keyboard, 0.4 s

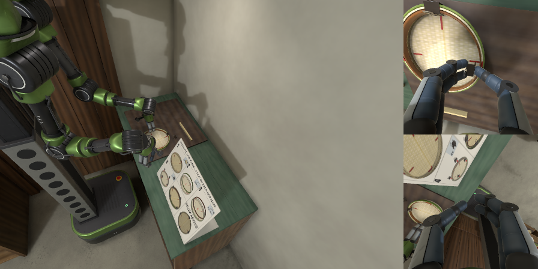R -173 797 533, 0 100 -1, -41 0 -91, 13, tips 0 -15 145, 12 15 147, -12 15 147. L -250 972 905, 8 99 -12, -53 14 83, 9, tips 0 13 144, 12 -14 146, -12 -13 146. Base. Camera 1035, 7 74 67, 99 -10 0

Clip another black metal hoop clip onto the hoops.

L> a7 f4 w14 e2 x9
